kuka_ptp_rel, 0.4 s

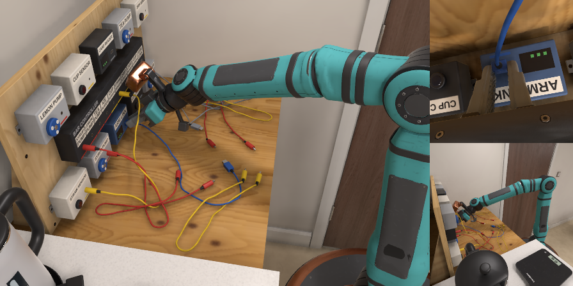R joints 48 3 112 56 26 -70, 626 -504 58, 75 -28 -60, 36 93 0, 16. Camera 555 428 738, -13 -75 -65, -98 18 -1

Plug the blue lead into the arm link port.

GRIP(0.0)
